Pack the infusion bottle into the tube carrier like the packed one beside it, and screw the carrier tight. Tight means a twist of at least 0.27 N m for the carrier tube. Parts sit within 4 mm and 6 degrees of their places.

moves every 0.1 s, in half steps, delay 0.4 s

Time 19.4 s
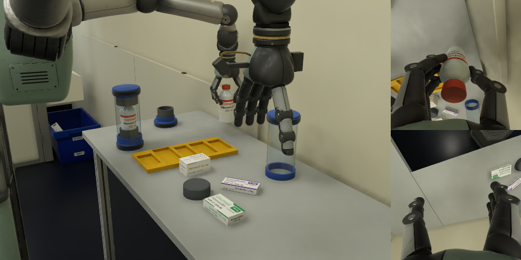C520 R532563424500600500471500596126t500425645i523574647m500574647r477574647e462478398 L526607636500600501600500505047t500531645i523475646m500466647r477476646e456515627

L405486550499488502500
L403484554499488502500
L400484555499486502500
L401484553499486502500
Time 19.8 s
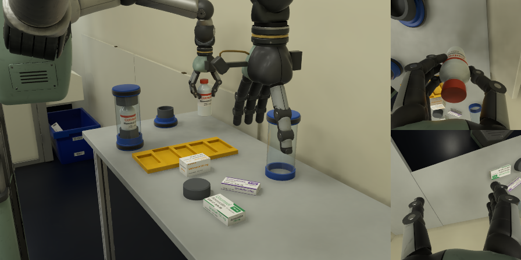C520 R531562425500600500471500596126t500425645i523574647m500574647r477574647e462478398 L505604647499600500599501515047t500531645i523475646m500466647r477476646e437510645

L408486550499488502500
L415486544499488502500
L435496535499490502500
L461512520
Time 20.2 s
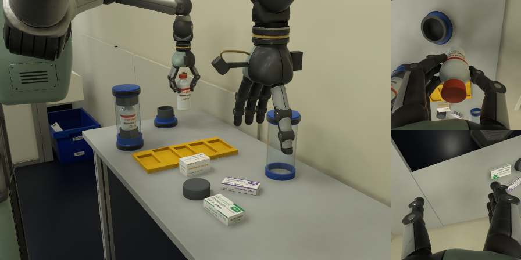C520 R531562425500600500471500596126t500425645i523574647m500574647r477574647e463478398 L484601659499600499597502524047t500531645i523475646m500466647r477476646e417509655

L482518509500498500500
hold
L498498499
hold
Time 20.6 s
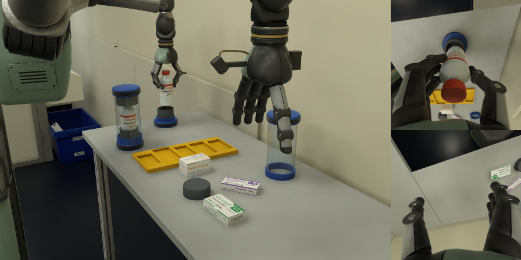C520 R531562425500600500471500596126t500425645i523574647m500574647r477574647e463478398 L469600668498600498595502532047t500531645i523475646m500466647r477476646e401511660

hold
hold
hold
L499496497
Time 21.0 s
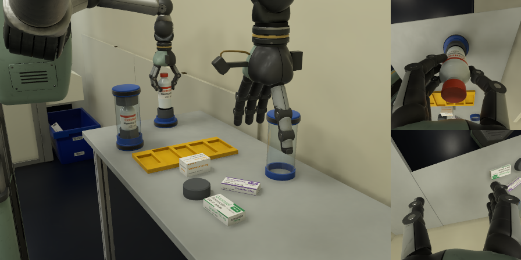C520 R531562425500600500471500596126t500425645i523574647m500574647r477574647e463478398 L468603669498600498595502532047t500531645i523475646m500466647r477476646e399512660

hold
hold
hold
L498496499
L500498500
